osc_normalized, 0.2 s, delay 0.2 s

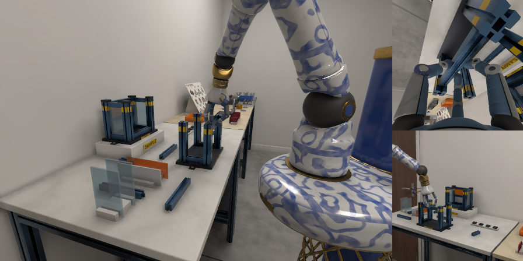R 259 -344 162, 7 -21 -97, 85 -50 17, 26, tips 0 -20 147, 18 11 145, -19 12 146. Base. Camera 495 427 355, -20 -94 -28, -98 21 1

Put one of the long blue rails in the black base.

[-0.002, -0.001, -0.192, 0.000, 0.000, 0.000, 0.84, 0.000, 0.000, 0.000, 0.000, 0.000, 0.000, 0.000, 0.000, 0.000, 0.000, 0.000, 0.000]
